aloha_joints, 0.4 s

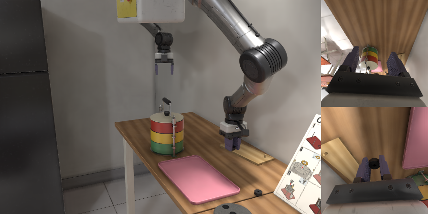R joints 27 42 -92 95 32 -57 -16, 267 -224 79, 0 0 -100, -100 1 0, 24. L joints 64 78 -122 138 43 -54 -38, 198 312 306, -5 -13 -99, 93 -37 0, 70. Torso joints 621. Base. Camera -415 -1140 562, 36 89 -27, 93 -38 -1
[1.121, 1.356, -2.135, 2.416, 0.757, -0.946, -0.664, 0.74, 0.480, 0.740, -1.609, 1.663, 0.554, -0.989, -0.286, 0.26, 0.621, 0.000, 0.000, 0.000]

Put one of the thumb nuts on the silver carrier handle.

[1.121, 1.356, -2.135, 2.416, 0.757, -0.947, -0.664, 0.74, 0.482, 0.744, -1.611, 1.689, 0.549, -1.008, -0.283, 0.00, 0.621, 0.000, 0.000, 0.000]
